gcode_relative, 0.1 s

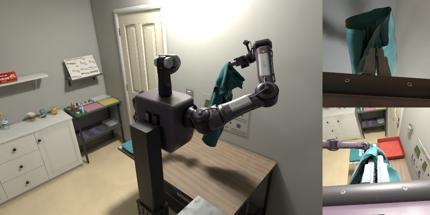R 535 -101 806, 7 89 -44, 100 -8 -1, 3. L 501 108 309, 12 -97 -23, 99 12 0, 3. Base. Camera -676 -740 1100, 63 67 -39, 71 -70 -7

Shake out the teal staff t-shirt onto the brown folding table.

T1 G91 G1 X-1.0 Y-6.4 Z-2.1 A-0.2 B-0.1 C-0.7 S0.0
T2 G91 G1 X1.4 Y15.7 Z12.3 A0.6 B0.1 C0.3 S5.3
